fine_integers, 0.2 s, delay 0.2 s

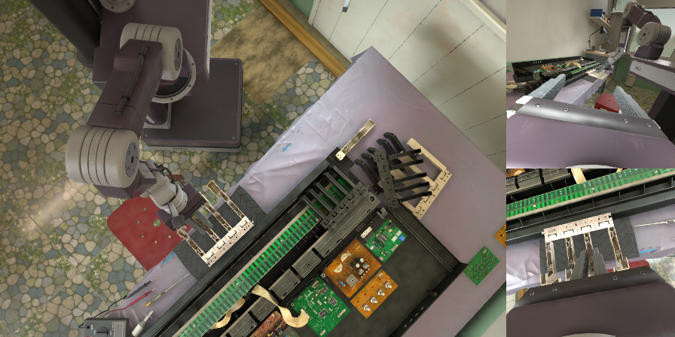R 144 -544 57, 40 -41 -82, -71 -70 0, 13. L 437 35 219, -31 -95 -7, -94 32 -9, 110. Camera 264 -521 1098, 1 13 -99, 100 3 1
14438,-54361,5712,25782,-10767,8094,1255,43718,3527,21852,9554,-14604,10142,11000

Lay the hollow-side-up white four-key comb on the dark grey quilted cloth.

14510,-54344,4524,25767,-10799,8093,0,43715,3577,21847,9543,-14600,10154,11000
